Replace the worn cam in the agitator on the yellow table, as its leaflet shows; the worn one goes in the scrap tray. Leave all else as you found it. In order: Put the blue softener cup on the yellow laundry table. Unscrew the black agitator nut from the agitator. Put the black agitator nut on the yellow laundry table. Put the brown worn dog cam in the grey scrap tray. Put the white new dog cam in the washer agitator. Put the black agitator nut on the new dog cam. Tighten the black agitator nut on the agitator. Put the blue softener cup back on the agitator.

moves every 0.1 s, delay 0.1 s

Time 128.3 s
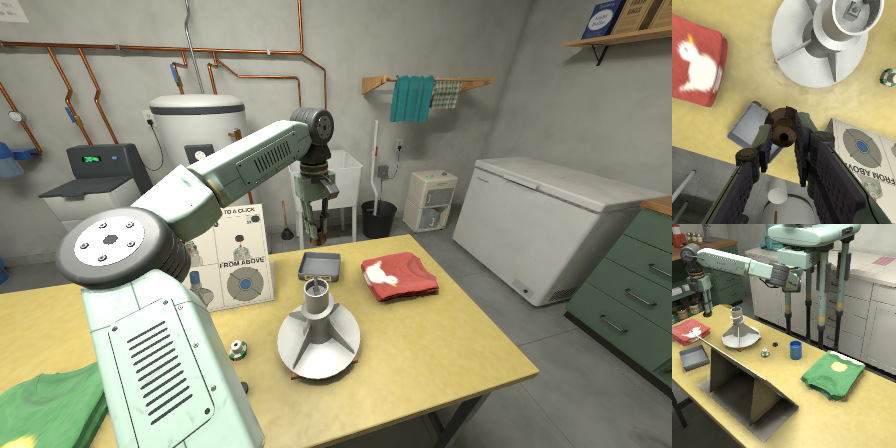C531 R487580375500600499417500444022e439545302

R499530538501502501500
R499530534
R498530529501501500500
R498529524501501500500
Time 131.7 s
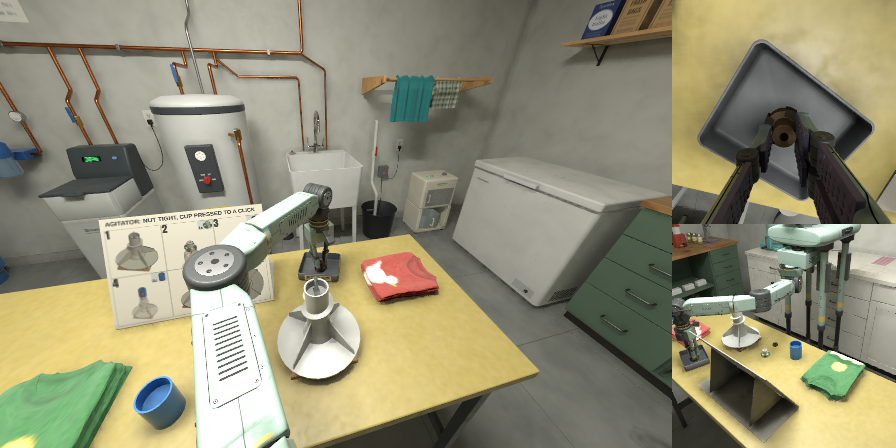C531 R485631402500600500414500449022e449572320

hold
hold
hold
hold
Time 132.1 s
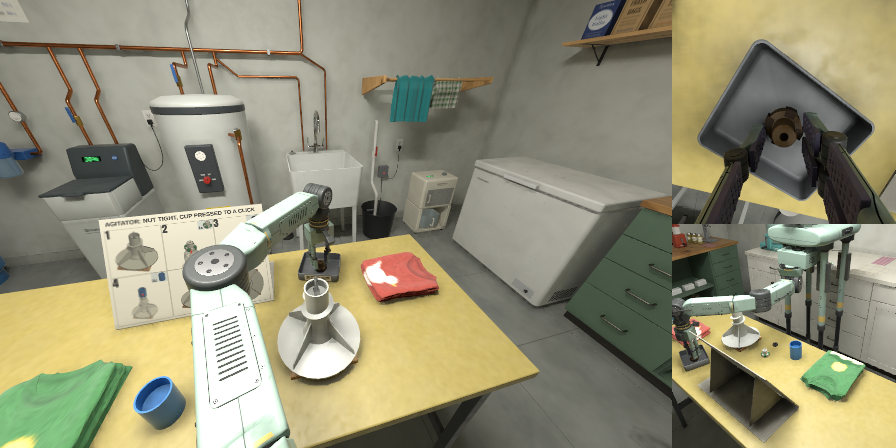C531 R485631402500600500414500449039e449572320

hold
R500496501
R501490501
R501481500
R500473500
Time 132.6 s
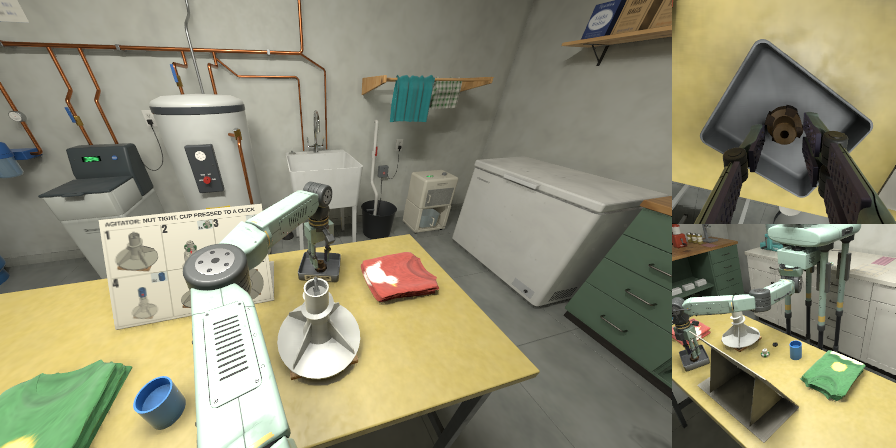C531 R485629403500600500414500449038e450572320

R499475500
R499486500
hold
hold
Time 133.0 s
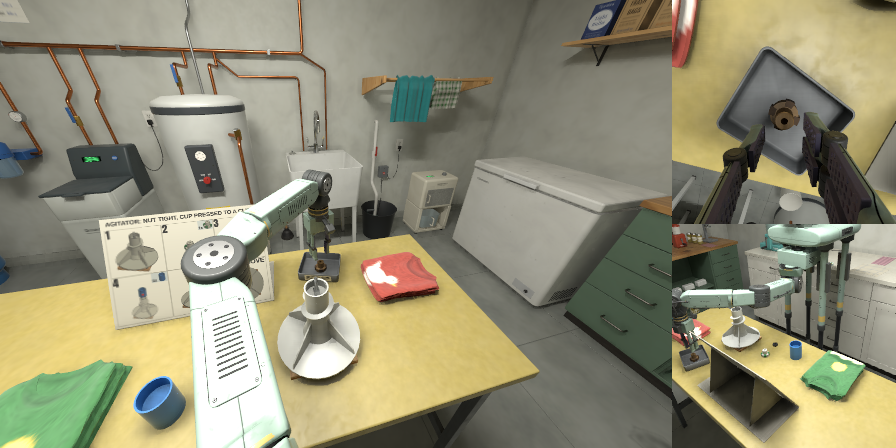C531 R485620403500600500414500449038e451568320

R500500500
R499495499
R498485496500499500500
R496477493500498500500
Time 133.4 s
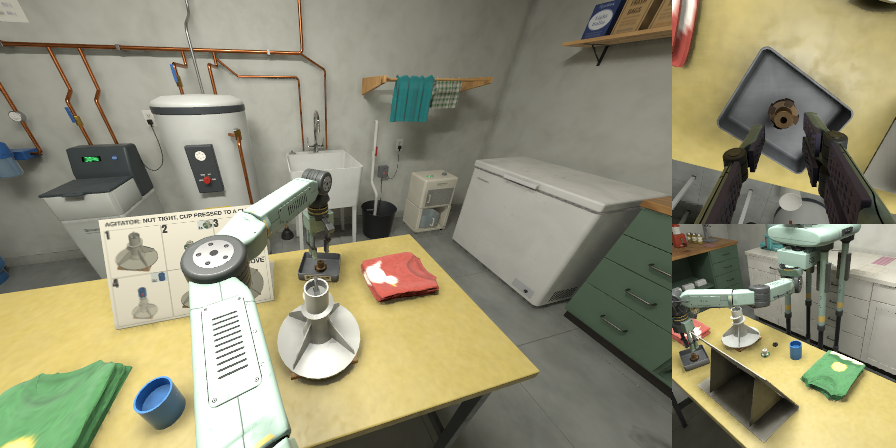C531 R485619402500600500414500449038e451567320

R495472491500497500500
R494473489500497500500
R493475487500497500500
R490478483500495500500
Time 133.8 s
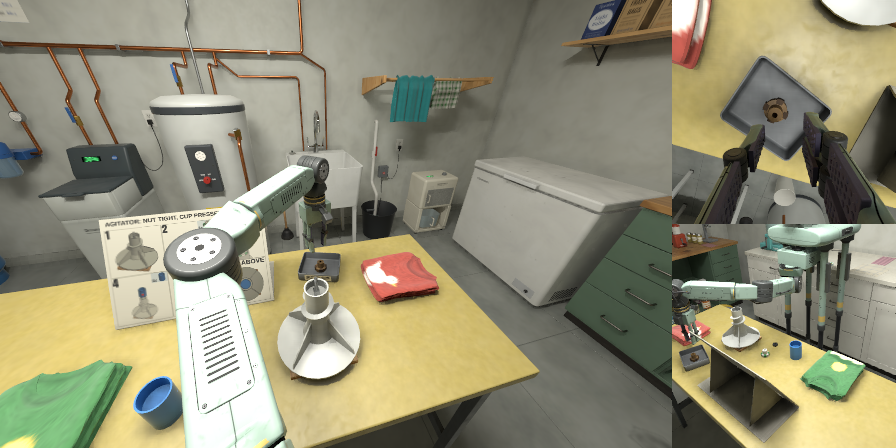C531 R483608398500600500416500445038e448562317

R488480479500492500500
R484483473499490500500
R482484469499490500500
R479485463499489499500
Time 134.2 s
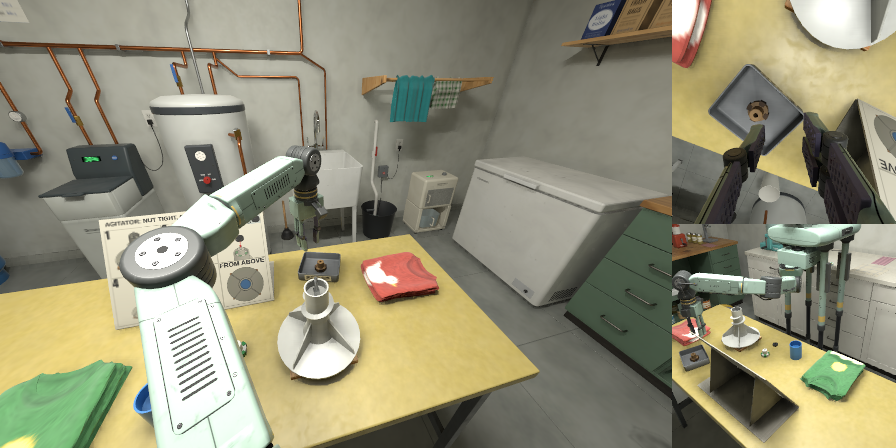C531 R477600389499600500423500436038e441557310

R478486460500489499500
R477488458499489500500
R476491458499489500500
R475495458499488500500
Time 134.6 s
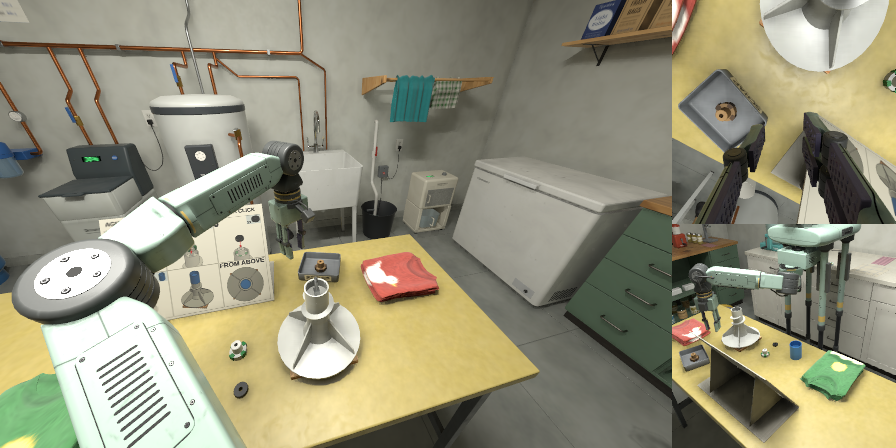C531 R469595373500600500434500425038e430553296

R475499458499487499500
R475502458499486499500
R473506457499486500500
R472509457499486500500
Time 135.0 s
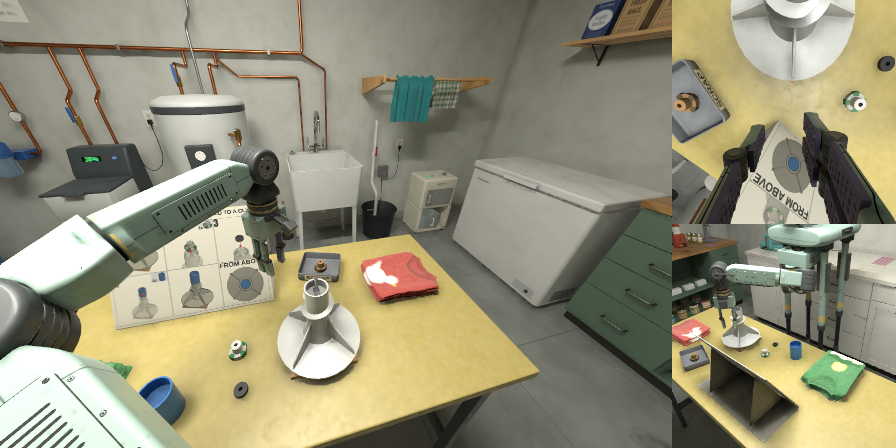C531 R459595356500600501448501414038e420551279

R472514457499486500500
R474517461499486500500
R477520465499487500500
R480522470499487499500
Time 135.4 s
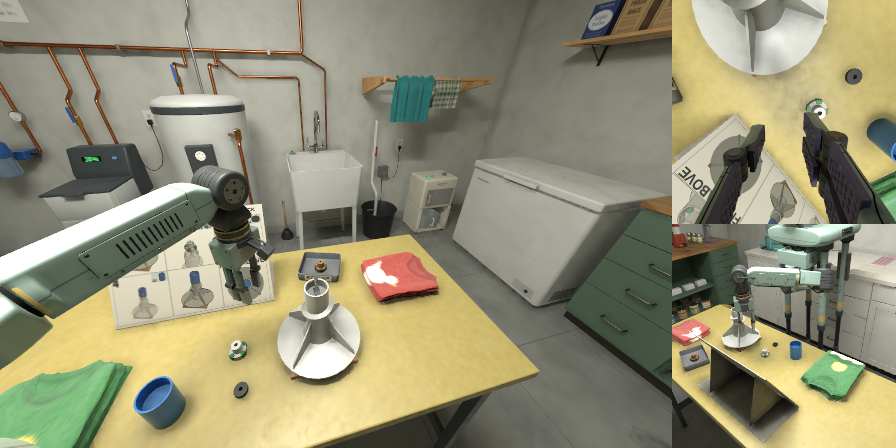C531 R448601339500600500466500406038e413553260

R483522477499488499500e495506471
R487523483499490500500
R490523489500493500500
R493526492500495500500
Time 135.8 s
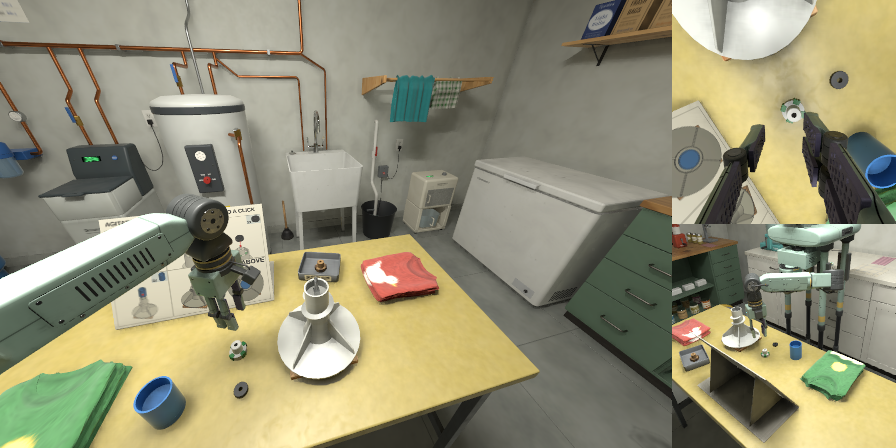C531 R442610330500600500481500402038e410556247

R494528493500496500500
R496529495500497500500
R497527497500497500500
R499520499
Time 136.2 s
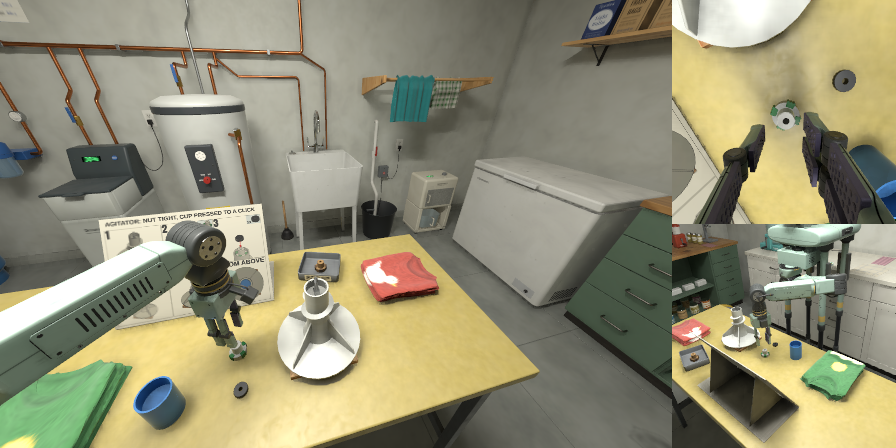C531 R440621328501600500487500401038e408561243

R500510500
hold
hold
R499503499
R499508499500500500503
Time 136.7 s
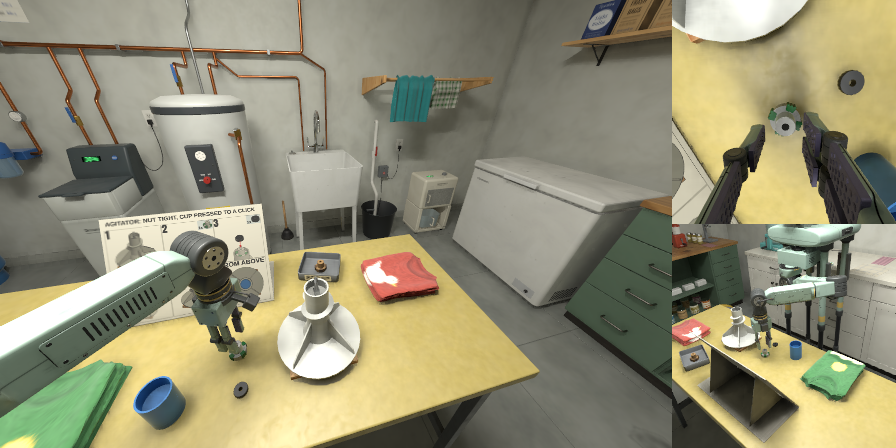C531 R439625327500600500488500401038e408563243

R499512499
R499512500500500500495
R500511500
R500510500
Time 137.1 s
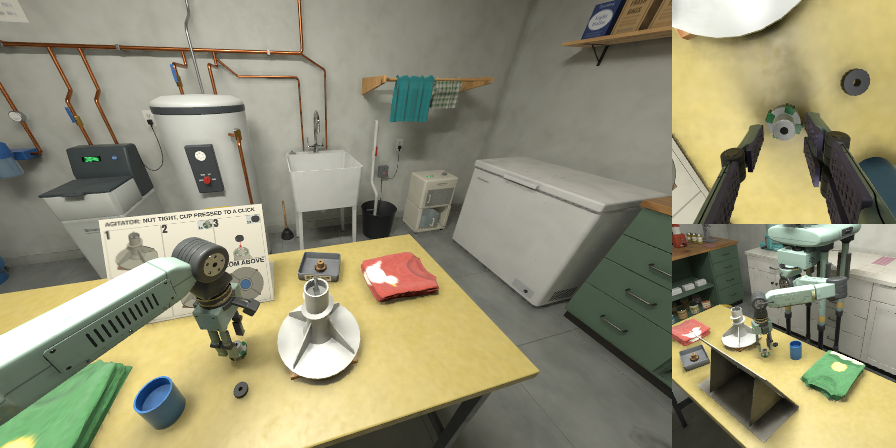C531 R439629327500600500488500401038e407565243

R500507500
R500504500
hold
hold
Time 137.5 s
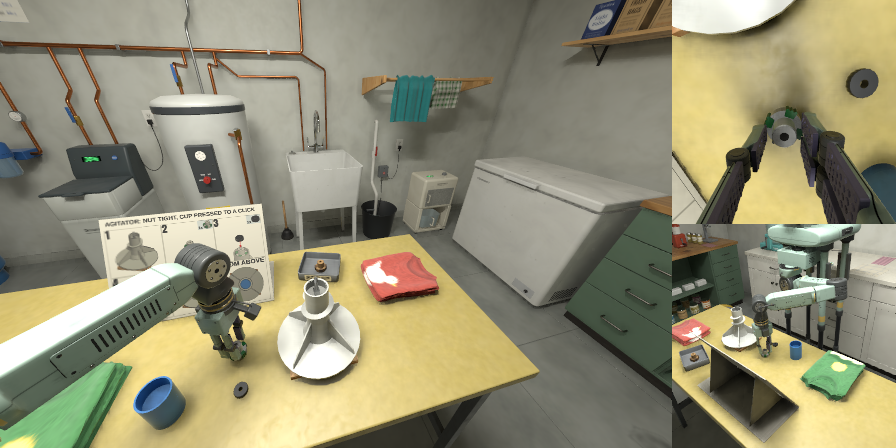C531 R439632327500600500488500401034e407567243

R500500499500500500482
hold
hold
hold
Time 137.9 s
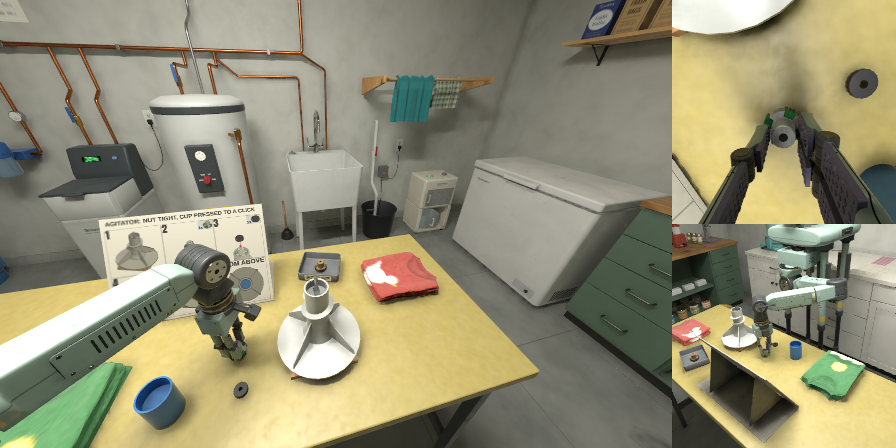C531 R439632327500600500488500401024e407567243

hold
hold
R500500500500500500493
R500500500500500500504
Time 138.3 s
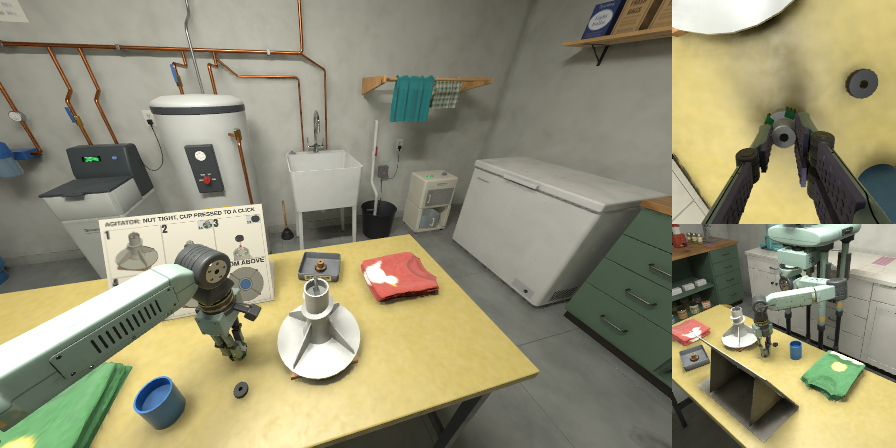C531 R439632327500600500488500401022e407567243

hold
hold
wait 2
R500493501
R500486501500501500500
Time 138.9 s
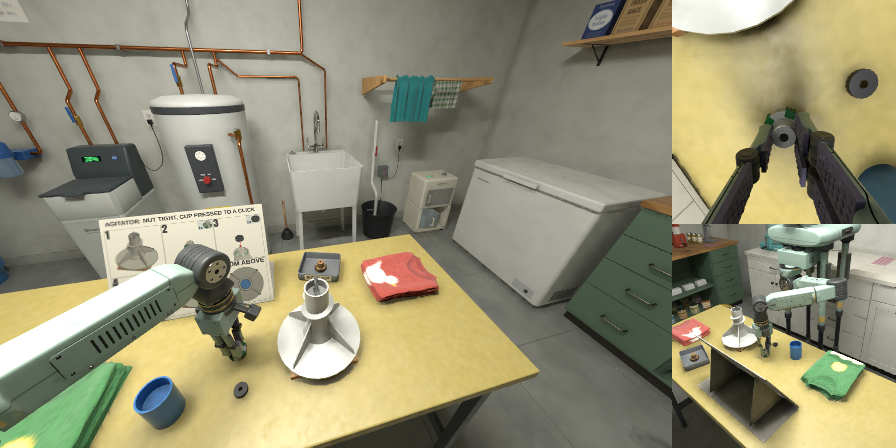C531 R439632327500600500488500401022e407567243

R501481500500502500500
R501479500500503500500
R501477500500503500500
R501476501500504500500
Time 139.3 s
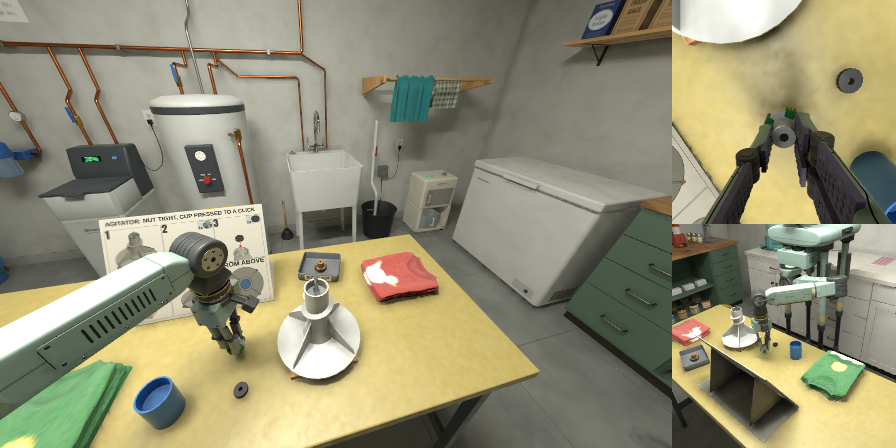C531 R439624327500600500485500401022e408564243

R503475501500505500500
R504473501499507500500
R505470502500508500500
R507469502500508500500
